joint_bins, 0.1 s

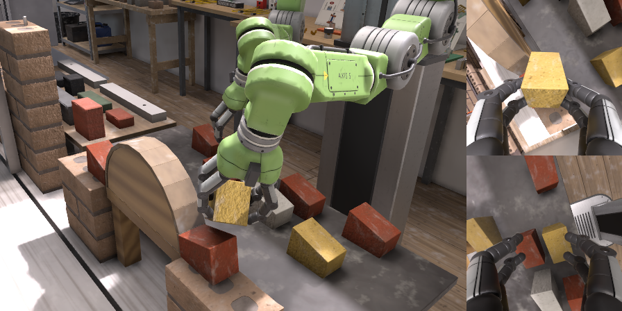R joints -32 -51 76 77 116 139 -6, 319 -103 116, 0 -22 -98, -95 30 -7, 66, tips 18 -41 146, 18 41 146, -18 41 146, -18 -41 146. L joints 10 11 56 35 71 -133 9, 576 190 168, -2 -37 -93, -81 55 -20, 49, tips 19 33 146, 18 -33 146, -18 -33 146, -18 32 146. Torso joints 690. Base. Camera 958 645 550, -58 -69 -44, -77 64 3

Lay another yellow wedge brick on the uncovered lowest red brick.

117 128 129 123 126 129 121 135 128 128 128 128 128 128 128 128 128 128 128 128 132 136 125 115 132 136 147 69 128 128 128 128 128 128 128 128 128 128 128 128 128 128 128 128
